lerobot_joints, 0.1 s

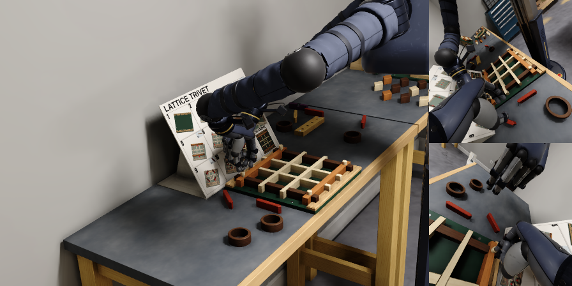R joints 47 2 -80 76 39 -49 12, 457 171 68, 0 0 -100, 46 89 0, 0, tips 21 44 80, 17 48 125, 6 43 74, -10 41 66, -23 39 60. L joints 73 66 -101 92 122 -65 -101, 414 308 142, 0 0 -100, 37 93 0, 23, tips 15 -28 124, 24 -66 126, 6 -66 126, -10 -40 66, -21 -39 59. Torso joints 885. Base. Camera -2 1783 866, 29 -87 -39, -95 -29 -6
{"right_j1.pos": 46.5, "right_j2.pos": 2.0, "right_j3.pos": -80.3, "right_j4.pos": 75.7, "right_j5.pos": 39.3, "right_j6.pos": -49.3, "right_j7.pos": 11.6, "right_grip.pos": 0, "right_thumb_x.pos": 21.0, "right_thumb_y.pos": 44.3, "right_thumb_z.pos": 80.4, "right_index_x.pos": 17.1, "right_index_y.pos": 48.1, "right_index_z.pos": 124.6, "right_middle_x.pos": 6.2, "right_middle_y.pos": 43.5, "right_middle_z.pos": 74.2, "right_ring_x.pos": -9.9, "right_ring_y.pos": 40.6, "right_ring_z.pos": 66.3, "right_little_x.pos": -22.5, "right_little_y.pos": 38.8, "right_little_z.pos": 59.7, "left_j1.pos": 72.9, "left_j2.pos": 65.8, "left_j3.pos": -101.0, "left_j4.pos": 92.4, "left_j5.pos": 122.3, "left_j6.pos": -65.0, "left_j7.pos": -100.9, "left_grip.pos": 24, "left_thumb_x.pos": 14.6, "left_thumb_y.pos": -27.5, "left_thumb_z.pos": 123.9, "left_index_x.pos": 24.1, "left_index_y.pos": -66.1, "left_index_z.pos": 125.6, "left_middle_x.pos": 6.1, "left_middle_y.pos": -65.9, "left_middle_z.pos": 125.6, "left_ring_x.pos": -9.8, "left_ring_y.pos": -40.3, "left_ring_z.pos": 65.9, "left_little_x.pos": -21.4, "left_little_y.pos": -39.4, "left_little_z.pos": 59.0, "t1.pos": 885.0, "forward.pos": 0.0, "left.pos": 0.0, "turn_left.pos": 0.0}

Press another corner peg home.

{"right_j1.pos": 46.2, "right_j2.pos": 1.8, "right_j3.pos": -80.5, "right_j4.pos": 75.2, "right_j5.pos": 39.1, "right_j6.pos": -48.8, "right_j7.pos": 11.4, "right_grip.pos": 0, "right_thumb_x.pos": 21.0, "right_thumb_y.pos": 43.7, "right_thumb_z.pos": 79.9, "right_index_x.pos": 16.6, "right_index_y.pos": 48.6, "right_index_z.pos": 125.1, "right_middle_x.pos": 6.2, "right_middle_y.pos": 43.5, "right_middle_z.pos": 74.2, "right_ring_x.pos": -9.9, "right_ring_y.pos": 40.6, "right_ring_z.pos": 66.2, "right_little_x.pos": -21.7, "right_little_y.pos": 38.8, "right_little_z.pos": 60.5, "left_j1.pos": 72.9, "left_j2.pos": 65.8, "left_j3.pos": -101.0, "left_j4.pos": 92.3, "left_j5.pos": 122.3, "left_j6.pos": -65.0, "left_j7.pos": -100.9, "left_grip.pos": 25, "left_thumb_x.pos": 14.7, "left_thumb_y.pos": -27.4, "left_thumb_z.pos": 123.9, "left_index_x.pos": 24.1, "left_index_y.pos": -66.4, "left_index_z.pos": 125.6, "left_middle_x.pos": 6.0, "left_middle_y.pos": -66.6, "left_middle_z.pos": 125.6, "left_ring_x.pos": -9.9, "left_ring_y.pos": -41.1, "left_ring_z.pos": 66.1, "left_little_x.pos": -21.3, "left_little_y.pos": -39.4, "left_little_z.pos": 58.4, "t1.pos": 885.0, "forward.pos": 0.1, "left.pos": 0.0, "turn_left.pos": 0.0}
